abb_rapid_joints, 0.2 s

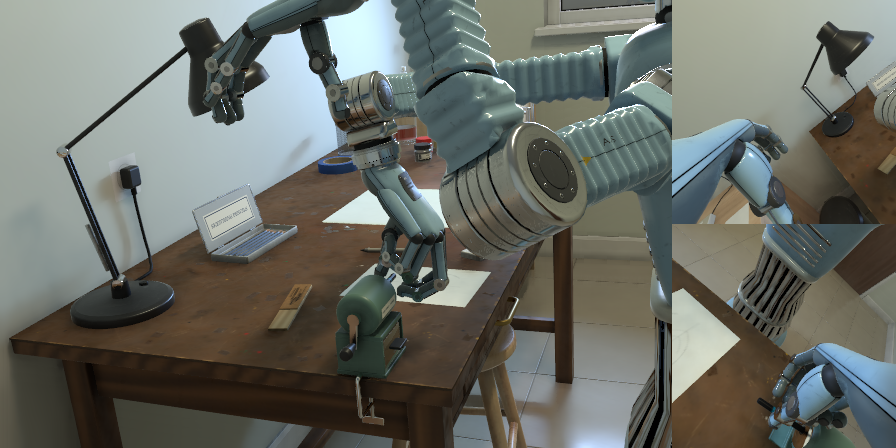R joints 102 12 -66 78 99 -94 -92, 440 168 89, 57 3 -82, -82 4 -57, 23, tips 16 70 128, 25 109 127, 6 109 127, -9 63 73, -20 61 63. L joints 48 82 26 114 80 -106 31, 485 352 357, 0 0 -100, -100 0 0, 108, tips 16 -23 126, 25 -155 127, 7 -155 127, -11 -156 122, -28 -156 103. Torso joints 247. Camera 84 1124 483, 40 -87 -29, -92 -39 -10
T_ROB_R: MoveAbsJ [101.9,12.3,-66.0,78.0,98.8,-94.4,-92.4], vmax, fine, tool0;
T_ROB_R: g_MoveTo 22.9;
T_ROB_R: Set_thumb [16.3,69.6,127.9];
T_ROB_R: Set_index [25.2,108.7,127.3];
T_ROB_R: Set_middle [6.4,109.2,127.0];
T_ROB_R: Set_ring [-9.5,62.7,72.9];
T_ROB_R: Set_little [-20.3,61.2,63.3];
T_ROB_L: MoveAbsJ [48.1,82.4,25.6,114.5,79.8,-106.5,30.6], vmax, fine, tool0;
T_ROB_L: g_MoveTo 108.0;
T_ROB_L: Set_thumb [16.1,-22.9,126.3];
T_ROB_L: Set_index [24.9,-155.2,127.3];
T_ROB_L: Set_middle [6.5,-155.1,127.3];
T_ROB_L: Set_ring [-11.4,-155.8,122.5];
T_ROB_L: Set_little [-28.0,-155.7,103.1];
Set_torso [246.9];

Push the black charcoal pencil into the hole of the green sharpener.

T_ROB_R: MoveAbsJ [101.5,13.1,-65.8,79.3,98.7,-94.4,-93.0], vmax, fine, tool0;
T_ROB_R: g_MoveTo 22.3;
T_ROB_R: Set_thumb [16.3,70.6,127.9];
T_ROB_R: Set_index [25.2,108.9,127.3];
T_ROB_R: Set_middle [6.3,108.8,126.9];
T_ROB_R: Set_ring [-9.7,62.4,72.8];
T_ROB_R: Set_little [-19.5,61.1,63.1];
